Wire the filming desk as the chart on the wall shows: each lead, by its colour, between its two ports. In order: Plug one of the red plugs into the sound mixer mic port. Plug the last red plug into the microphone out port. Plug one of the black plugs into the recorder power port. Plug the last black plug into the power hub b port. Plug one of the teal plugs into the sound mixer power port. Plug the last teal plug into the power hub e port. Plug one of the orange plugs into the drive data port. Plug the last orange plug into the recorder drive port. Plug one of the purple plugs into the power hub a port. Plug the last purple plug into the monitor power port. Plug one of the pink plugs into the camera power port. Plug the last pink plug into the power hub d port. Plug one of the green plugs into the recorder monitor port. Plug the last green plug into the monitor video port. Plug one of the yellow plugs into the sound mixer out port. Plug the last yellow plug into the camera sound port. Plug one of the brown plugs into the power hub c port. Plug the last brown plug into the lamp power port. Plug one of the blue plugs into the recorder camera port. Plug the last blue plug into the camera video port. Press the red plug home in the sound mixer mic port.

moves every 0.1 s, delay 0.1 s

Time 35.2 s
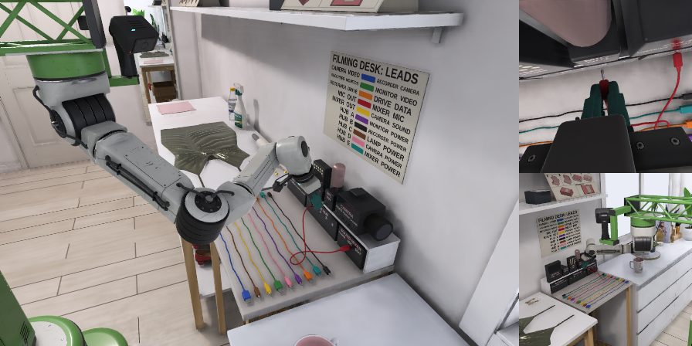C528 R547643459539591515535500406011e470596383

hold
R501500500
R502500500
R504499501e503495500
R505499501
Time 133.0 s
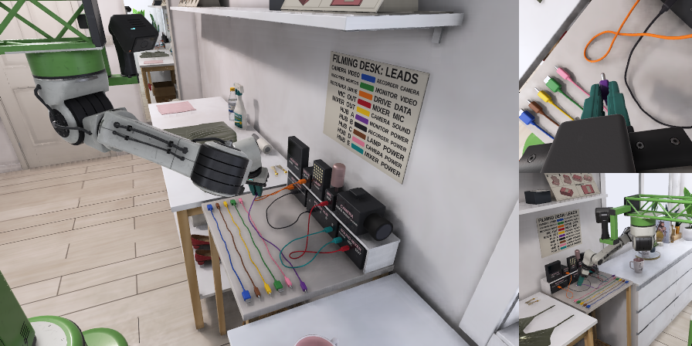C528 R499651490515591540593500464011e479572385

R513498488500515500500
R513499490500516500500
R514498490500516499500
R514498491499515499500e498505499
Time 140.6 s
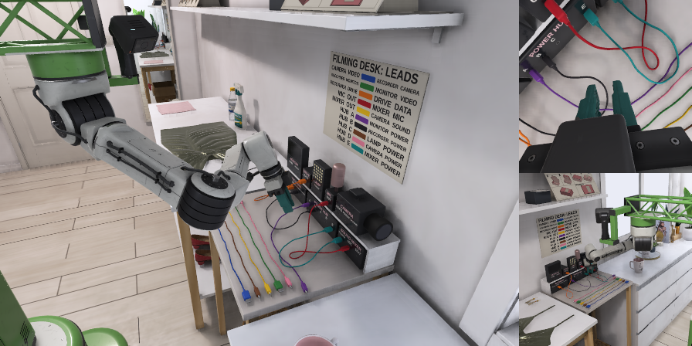C528 R524645454541591489472500404021e472586380

R496500477500515500500
R498500477499515500500
R500500477500515501500
R501500477500515500500
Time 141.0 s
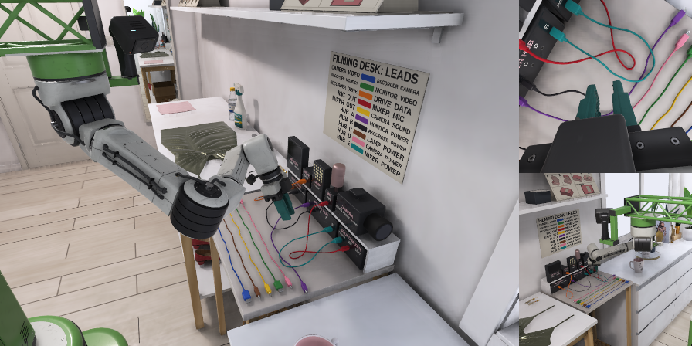C528 R523645444537591480452500413021e469588376

R501500477500515500500e495502494
R501500477500515500500
R502501476500515500500
R503503476499515500500
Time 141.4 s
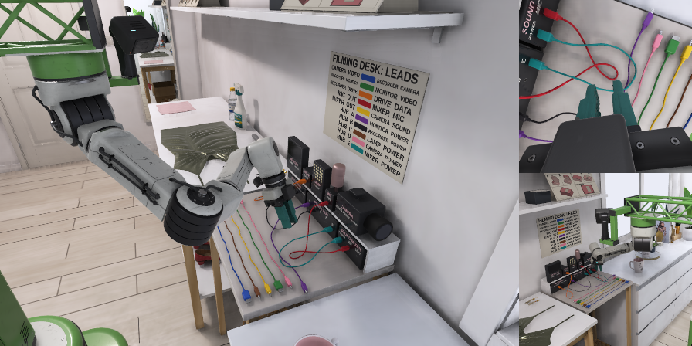C528 R523645434532591472433501426021e467589373

R504505476499516500500
R503506475500516500500e494504495
R503508475500515500500
R503509475500515500500
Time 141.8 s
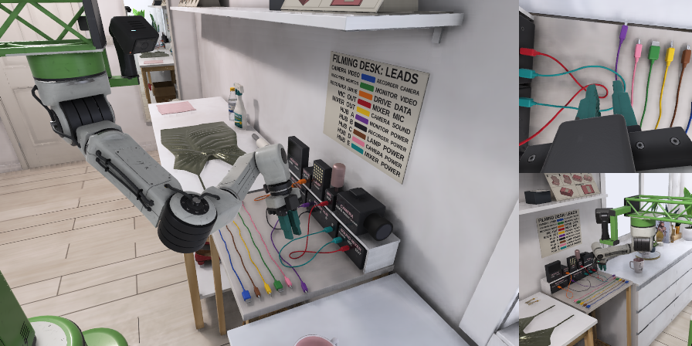C528 R524648423524591465418500443021e464592372

R503511475500515500500
R504511475500514500500e494505496
R505513475500513500500
R506516475500513500500
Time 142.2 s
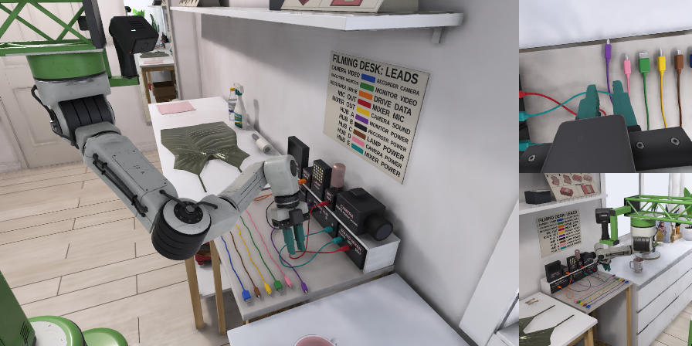C528 R526653412516591461408500462021e461595370

R507520477500511500500
R507522481500509500500e498507502
R505518486500506500500
R504512491500504499500
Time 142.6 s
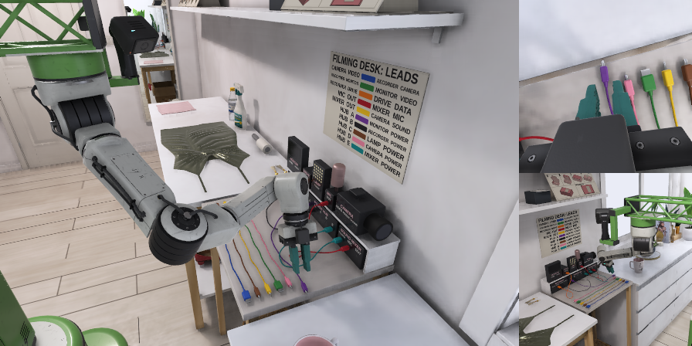C528 R529662404510591459403500475021e460598371

hold
R500502499
hold
hold
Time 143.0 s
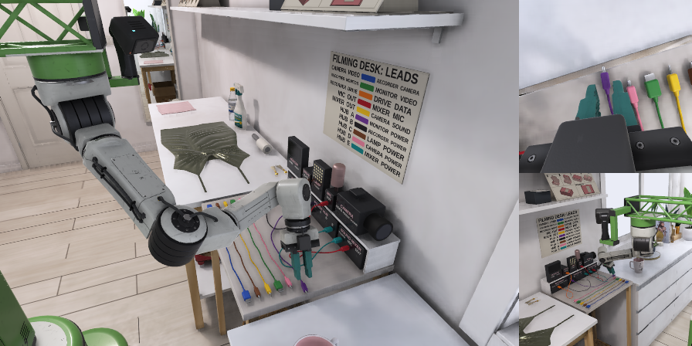C528 R529663403510591459403500477021e459599371

R501501499
R501504498
R501507497
R501509496
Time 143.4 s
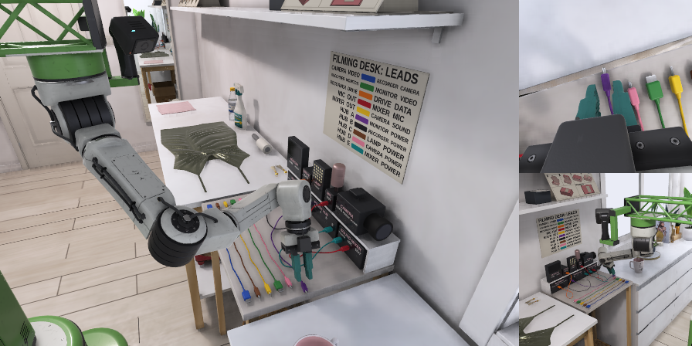C528 R530665402510591459403501477021e459600371

R501510496
R501510496
R500507498
R500505499
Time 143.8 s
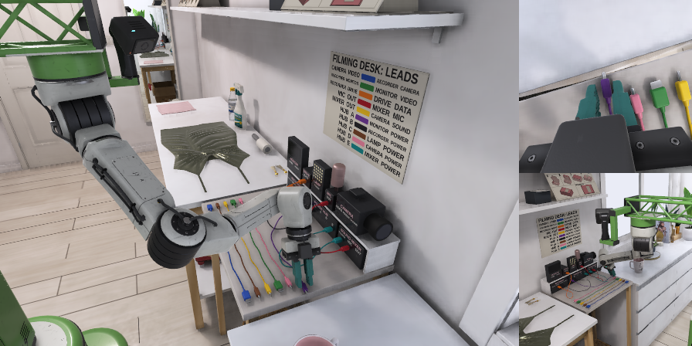C528 R530669400510591459403500477021e458601372

hold
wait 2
R500499500500500500479
hold
hold
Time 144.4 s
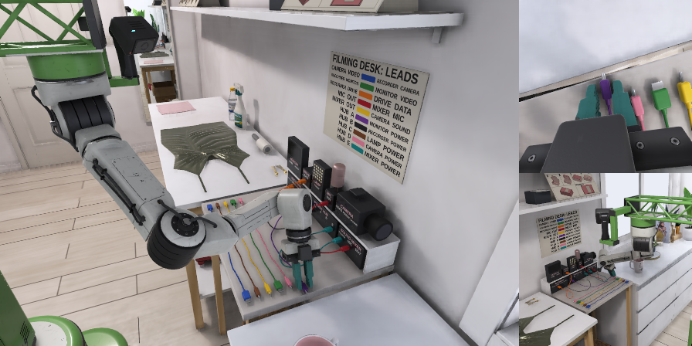C528 R530670400510591459403500477021e458601372

hold
hold
hold
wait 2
R499493501500499500500e501494497
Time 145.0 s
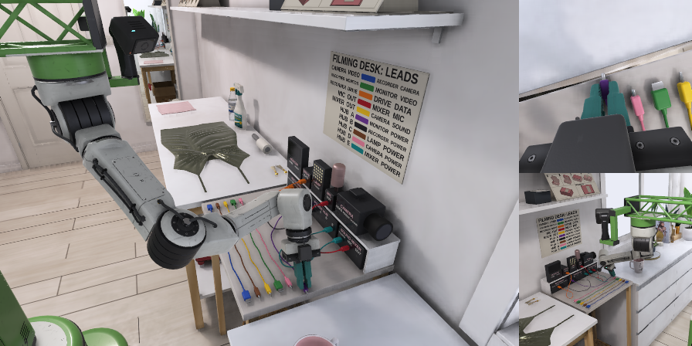C528 R530670400510591459403500477011e458601372

R497487501500497500500
R490487500500493500500
R482491499500491501500
R473494499500489501500e481497480
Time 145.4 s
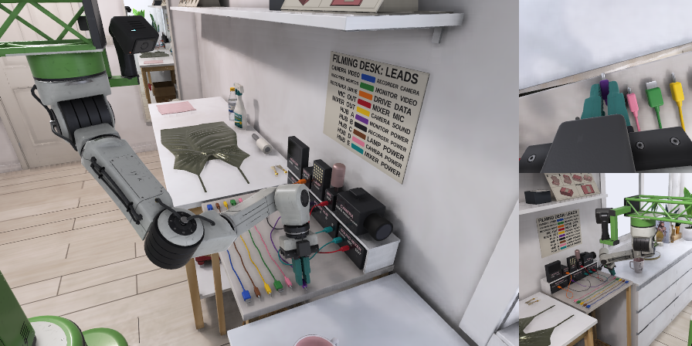C528 R527665401513591460405501470011e455599367

R466496502500487500500
R465497509500486500500
R468498516500486500500e487498487
R475497521499485501500
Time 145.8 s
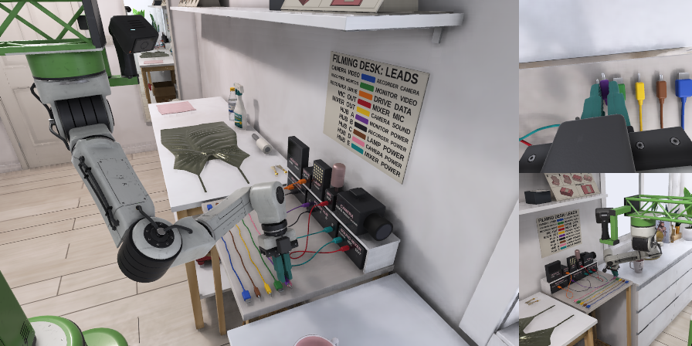C528 R513664403521591464412501452011e447598359

R481495525500485501500
R487494527500485500500
R490494528500485500500e507495503
R491493528500485500500
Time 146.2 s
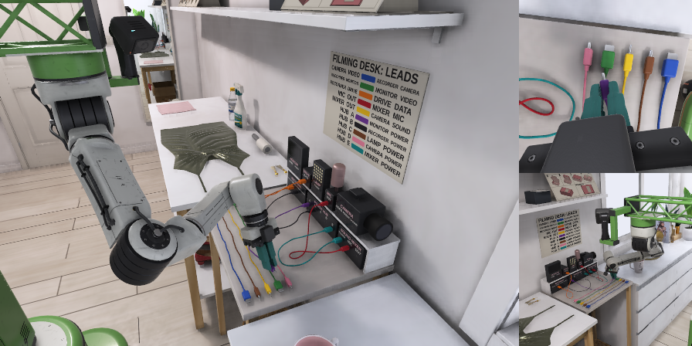C528 R506662414528591468426500433011e448597360

R491492527500485500500
R491491527500484500500
R492490528500484500500e513492505
R495489528500485500500
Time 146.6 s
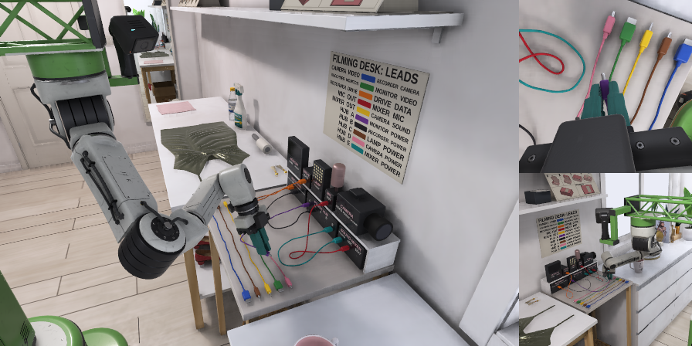C528 R502658426535590476443500418011e452595362

R497487529500485501500
R500486531500485501500
R502485532501484500500e518489513
R503485532501484500500
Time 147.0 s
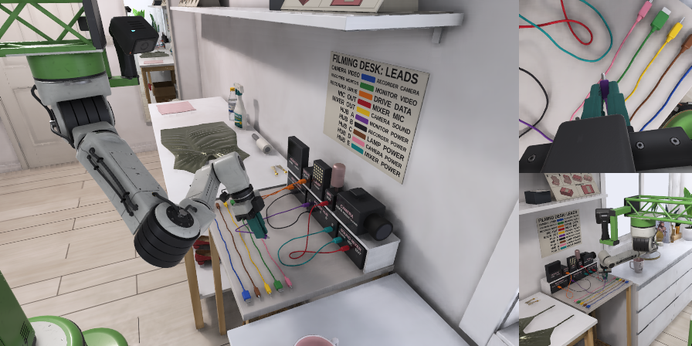C528 R502653439539591484463500407011e460591367

R503484532500485500500
R503486534500486500500e519490518
R502487534500486500500
R502487535500486500500
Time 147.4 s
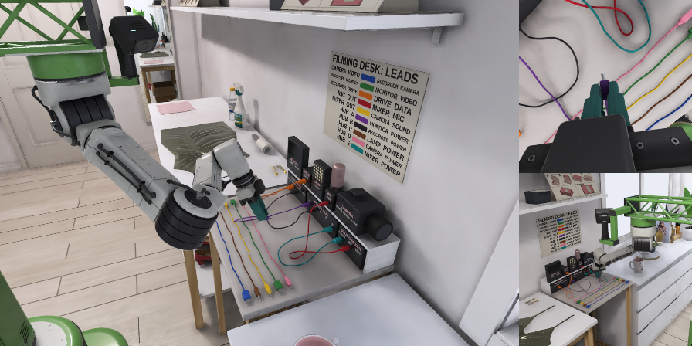C528 R503646453542591493485500401011e468587374

R502488537501486500500e518491522
R504488538501486500500
R505488537500487500500
R505489537500487500500
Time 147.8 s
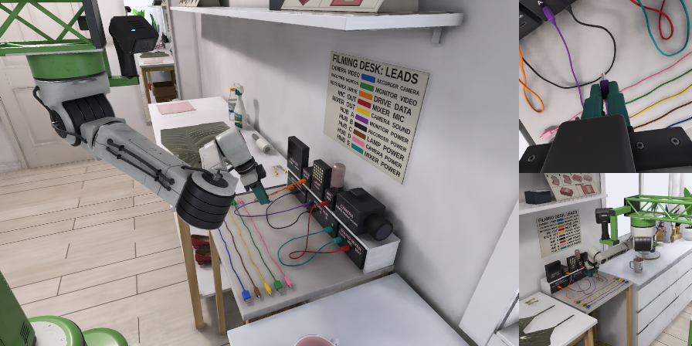C528 R505642467542591501503500400011e474584381

R505491538500488500500e515491526
R506494537501490500500
R508495536501491499500
R510498536500492500500e511495529
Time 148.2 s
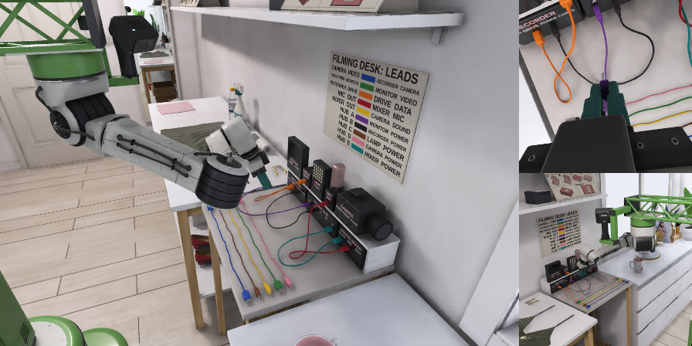C528 R508638485541591509522500402011e482581396

R513498537500492500500
R515500536500493500500
R518501534501494499500e507497529
R521504530501496500500
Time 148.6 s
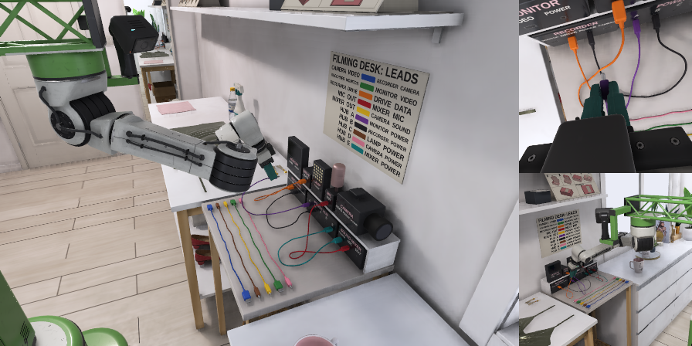C528 R514638501540591513532500405011e486579409

R524505525
R524508520500499500500
R522509515500499499500e501501518
R516507509
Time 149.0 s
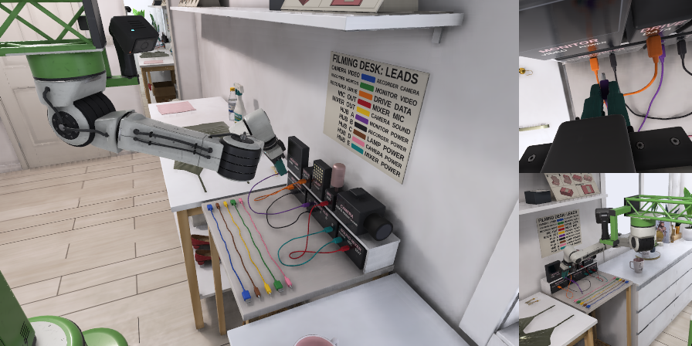C528 R524641511539591515535500406011e487579419

R510502504
R504500502
hold
hold
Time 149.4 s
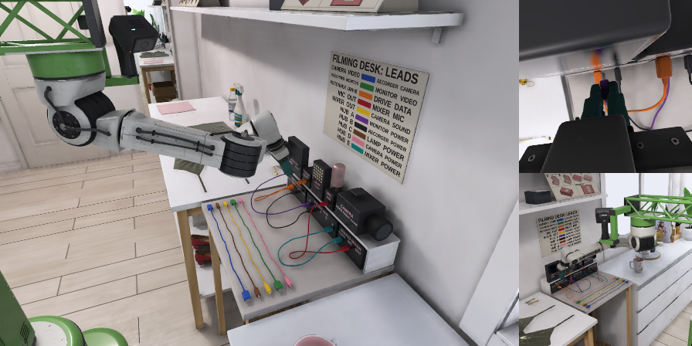C528 R528642513539591515535500407011e487579421

hold
R501500499
R502499499
R502499500
R503499501
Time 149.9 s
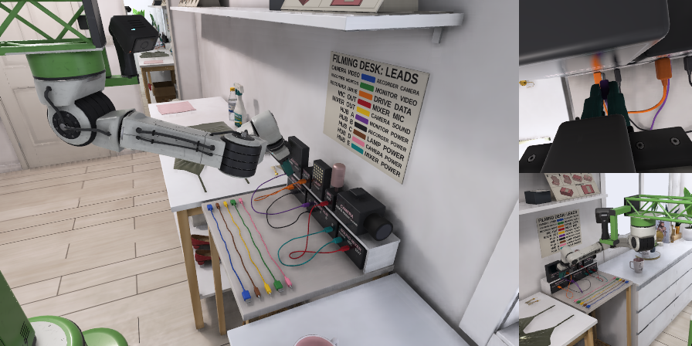C528 R528642513540591515535500407011e487579421

R503500502
R503500501
R502499501
R503500501
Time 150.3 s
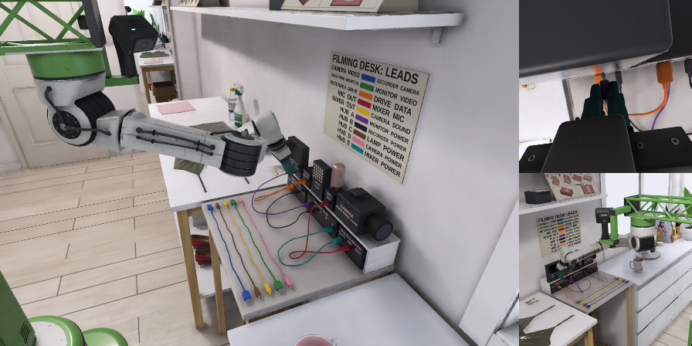C528 R530642513539591515536500407011e487579421

R504500501
R504500501
R504500501
R505500501
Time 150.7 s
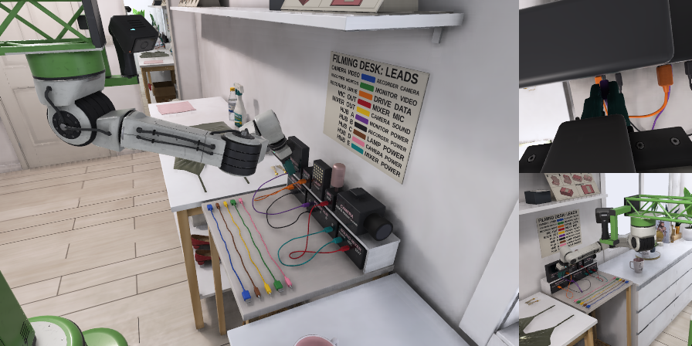C528 R530642514539591515536500407011e487579422

R506500501
R507500501
hold
R505500501
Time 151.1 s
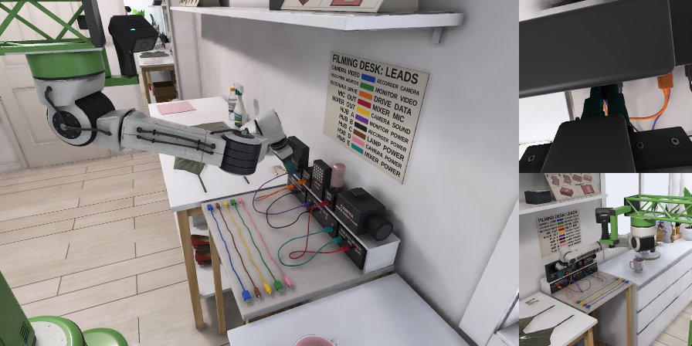C528 R531642514539591515536500407011e487579423

hold
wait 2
R502500500
R501500499
R500500498
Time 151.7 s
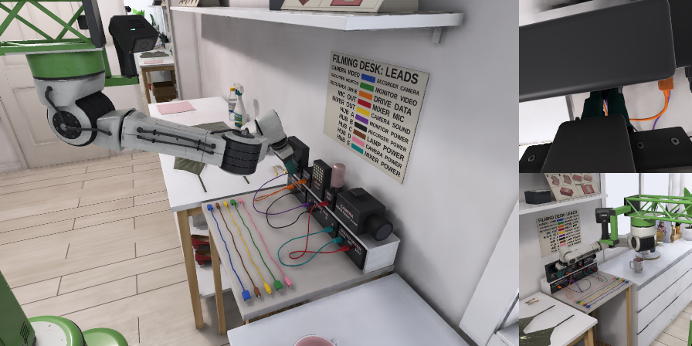C528 R532642514539591515536500407011e487579423

R499500498
hold
hold
R500500499499501500514
R500500499499501500510
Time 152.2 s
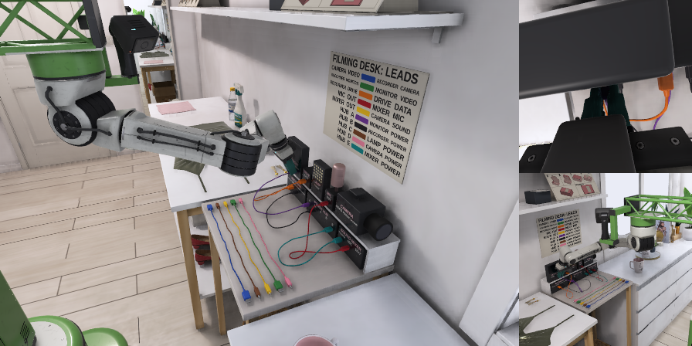C528 R532642514540590516536500407011e487579422

hold
hold
hold
hold
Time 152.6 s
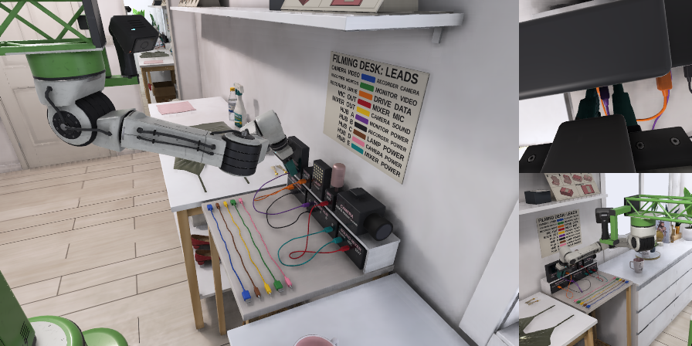C528 R532642514540591514535500406021e487579423

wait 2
R497493499e502493497
R494486498
R489484492500501500500
R485487486500503501500
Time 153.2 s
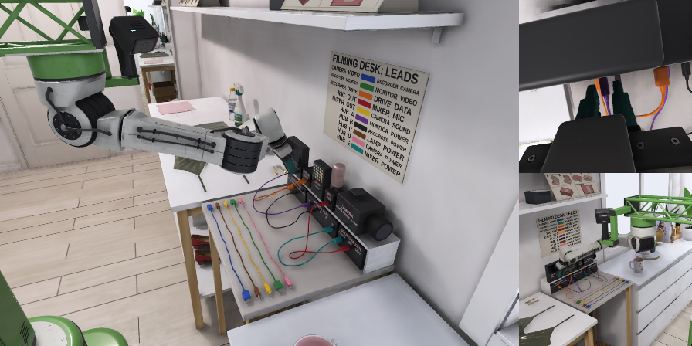C528 R530638513540590515535500406021e488576420

R482492474500509501500
R482496464500514500500e496502472
R485498458500517500500
R488499457500518500500
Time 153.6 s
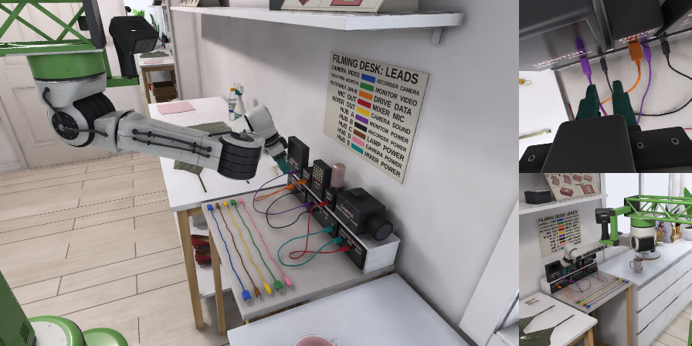C528 R523635503541591510524500403021e487577412

R490501459500517500500e493506473
R491503460499516500500
R493505460499515500500
R494506460500515501500e490506475
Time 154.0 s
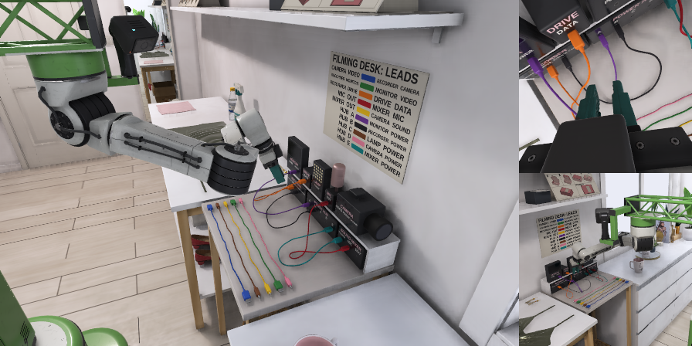C528 R518636484543590499496500400021e483581398

R496506460500515500500
R496507461500515500500
R496509462499515500500e488508477
R497508462499515500500
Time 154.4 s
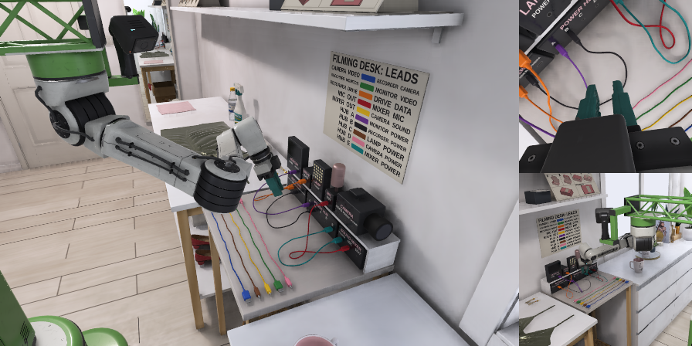C528 R516639466541591490474501403021e477584387

R499508463500515500500
R499508463500515501500e486506480
R499508465500515501500
R499507467499516500500
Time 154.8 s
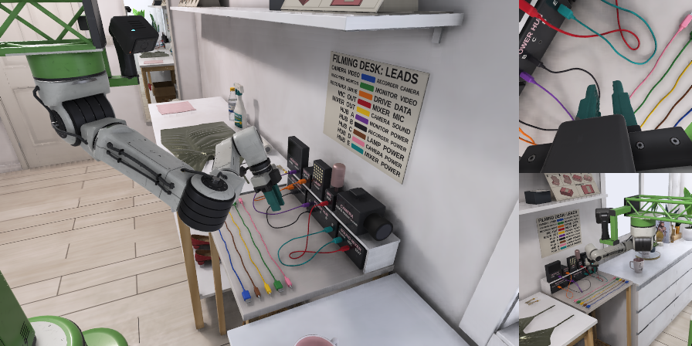C528 R515642451537591481453500412021e471587378

R499507469499516500500e489507487
R500507470500516500500
R501507470500516500500e492496487
R501507470500516500500e496488487
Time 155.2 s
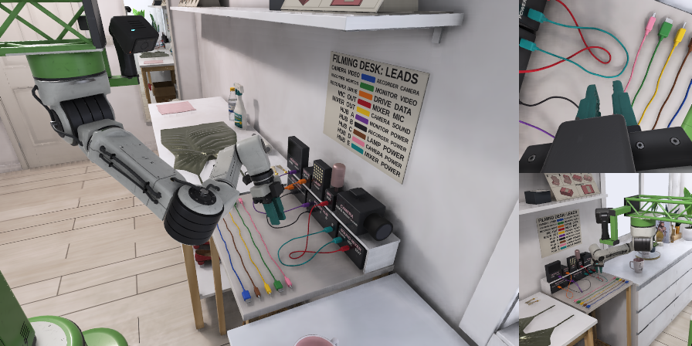C528 R514646437531591473434500425021e466589373

R501508471500516500500
R501510474500515500500e492503491
R502510474500515500500
R502512473499514500500
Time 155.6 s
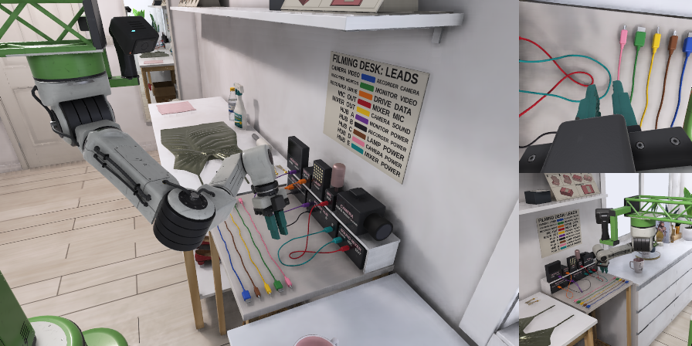C528 R515650425524591466418500442021e463588368

R504515472500513500500
R506518472500511500500e490506493
R507521474500509500500
R507522478500507500500
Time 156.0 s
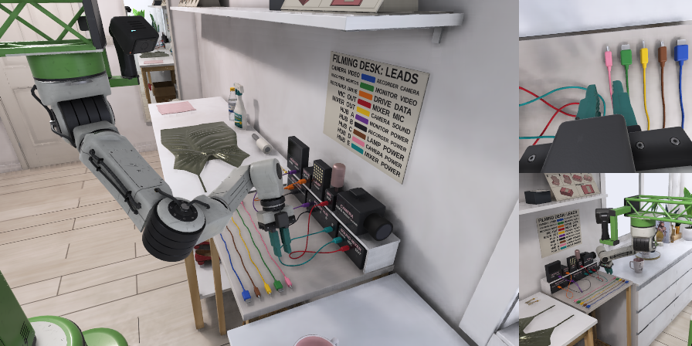C528 R517657413517591462409500459021e458591365

R505518484500504500500
R503511490500502500500
R501504496500501499500
hold
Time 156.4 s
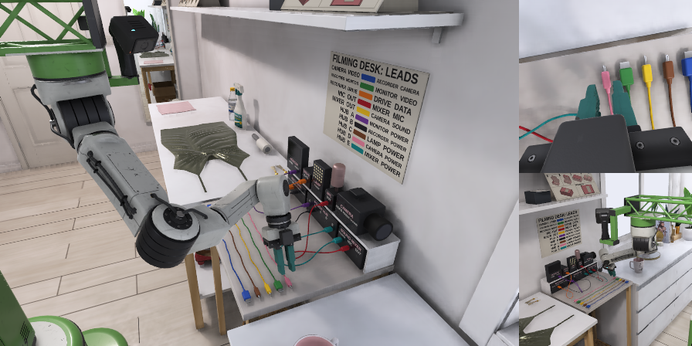C528 R519663407515591461407500464021e456594365

R500499500
R500500500
hold
R500501499
R500503498
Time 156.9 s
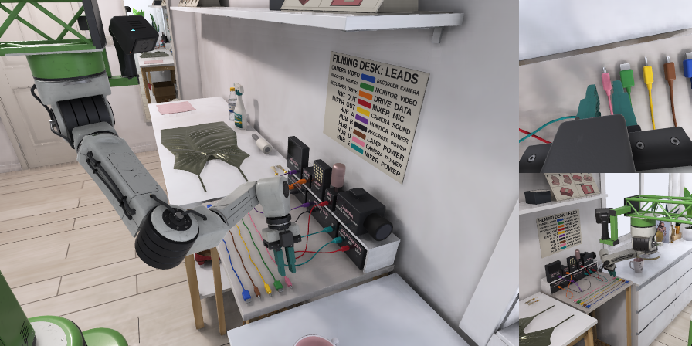C528 R519664407516591461407501464021e456594365

R501507497500501500500
R501510497
R501511497e501501502
R500509498
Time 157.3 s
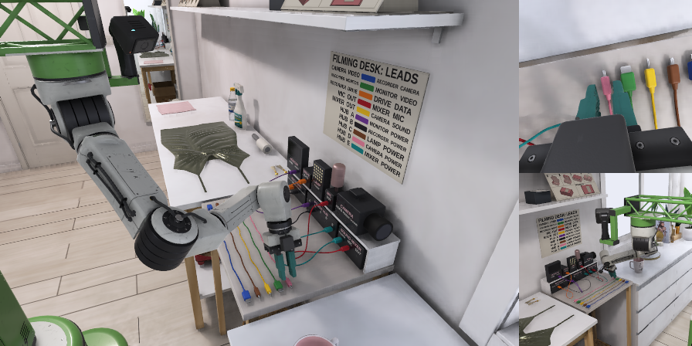C528 R519668406515591461406500465021e456595365

R500507498
R500505499
hold
hold
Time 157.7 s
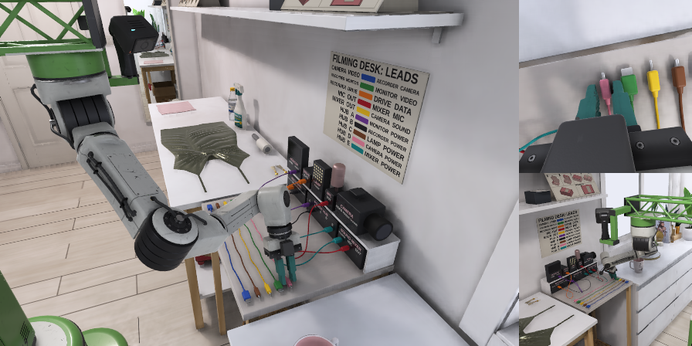C528 R519670405515591461406500465021e456596366

hold
R500499500500500500479
hold
hold
R500500500
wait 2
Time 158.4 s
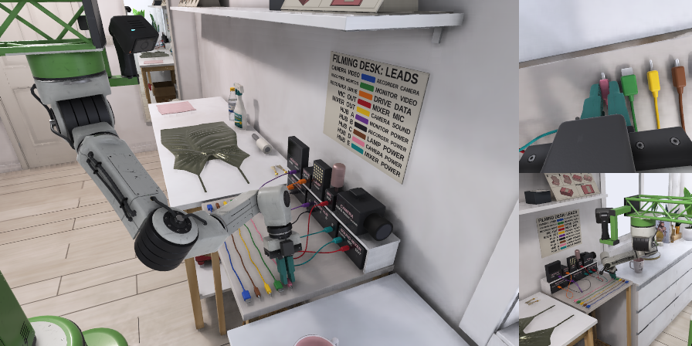C528 R519670405515591461406500465011e456596366

hold
hold
R500494501500499500500
R500488501500498500500
R500482502500496500500
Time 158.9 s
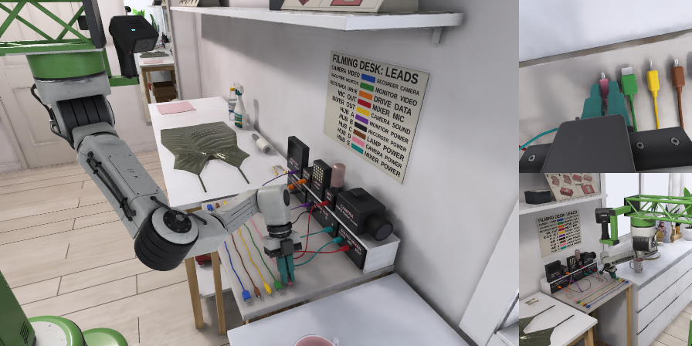C528 R519668405516591461407500464011e456596365

R499479504500494500500
R500480506500491501500e503485494
R501482507500489501500
R503484508500487500500
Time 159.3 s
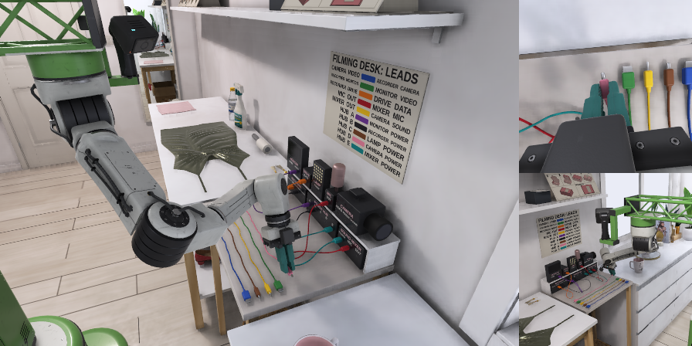C528 R519659408520591463412500452011e457590363

R504485508500486500500
R505487509500485500500
R506488510500484500500e503486496
R507490509500484500500
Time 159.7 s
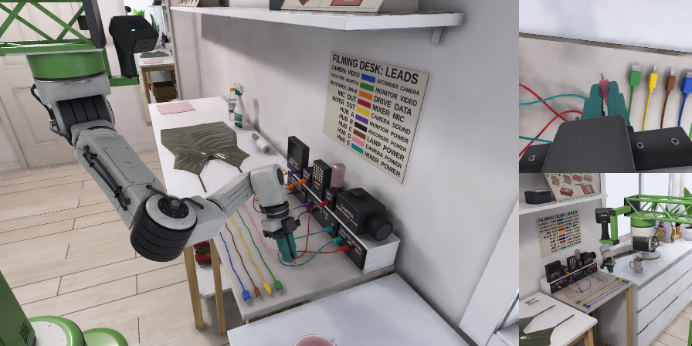C528 R522653412528591468425500434011e457584361

R507491509500484500500
R506492509500484500500
R506491509500485500500e501487497
R507492509500485500500
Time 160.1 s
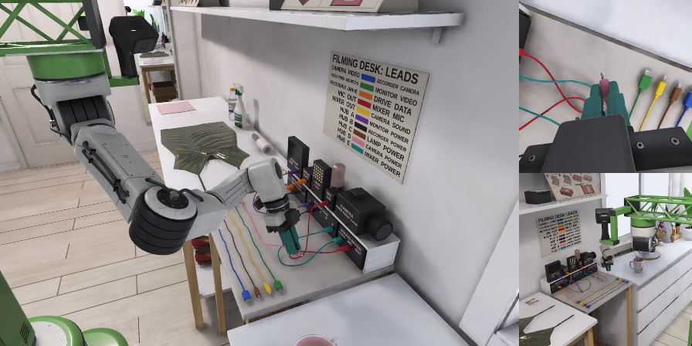C528 R525650415534591475442500418011e458579360

R508492509501485500500
R509492509501486500500
R509492509500486500500
R509493510500486500500e504488500
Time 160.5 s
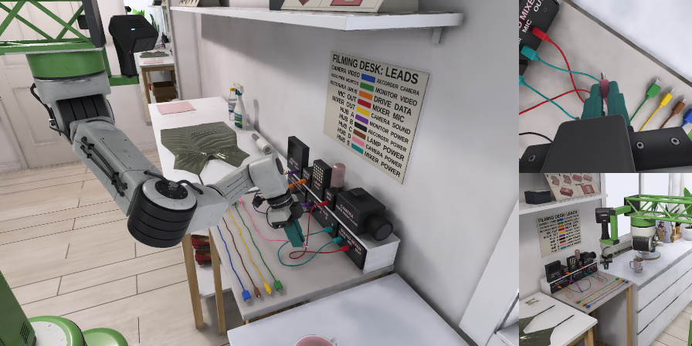C528 R528647419539591484462500408011e459575359

R510493509500485499500
R512493509500485500500
R513493510500486500500
R513493511500486500500
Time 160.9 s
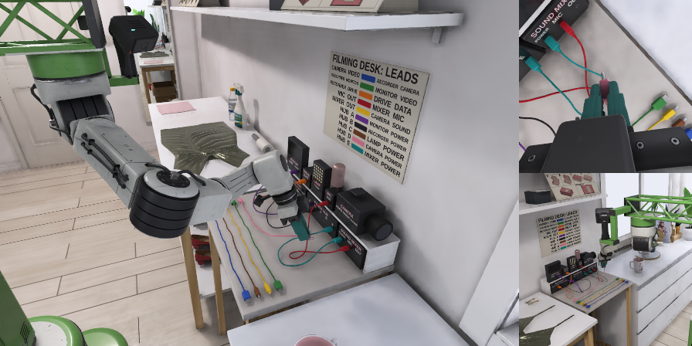C528 R533644423541591492482500402011e461571360

R514494510500486500500
R515495509501486500500e506489504
R516497510501485500500
R517498510500485499500
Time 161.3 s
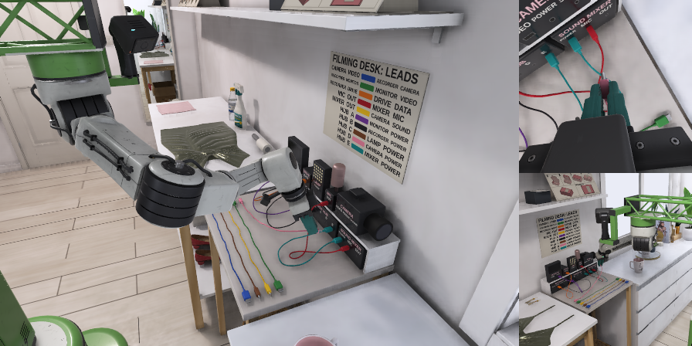C528 R540642428542591502504500400011e463567362

R519499511500485499500
R521500512500484500500
R523501513500484500500
R524500512500487500500e514493516
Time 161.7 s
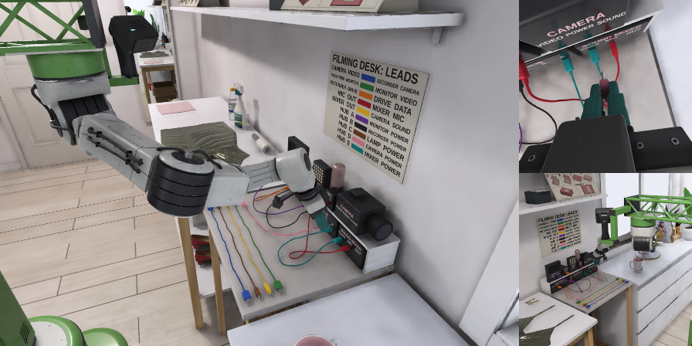C528 R549642433541591511527500404011e468565366

R522500510500492500500
R516500507500496500500
R509500504500498500500
hold
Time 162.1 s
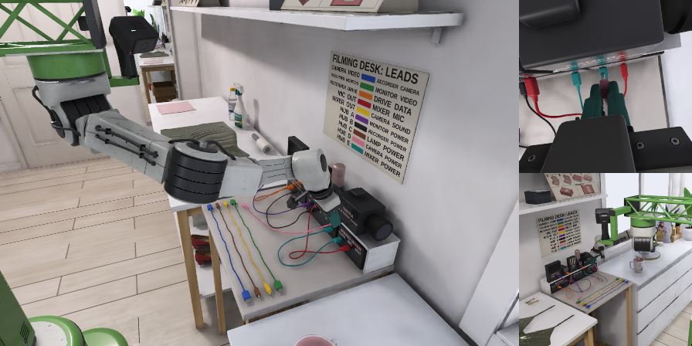C528 R556642436539591515535500406011e472564372

R501499501
hold
hold
R500499501
hold
